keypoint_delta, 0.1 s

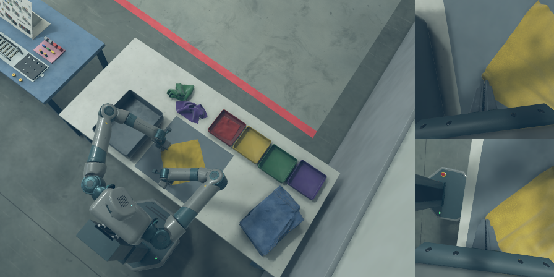R -161 2155 452, 0 100 1, 55 -1 84, 2. L -211 2152 698, 0 100 -1, 85 -1 -53, 2. Base. Camera 2976, 5 94 34, 100 -5 0

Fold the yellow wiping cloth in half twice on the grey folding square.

R508478497495500505502498511 L505480506507499489498500492 B500500500
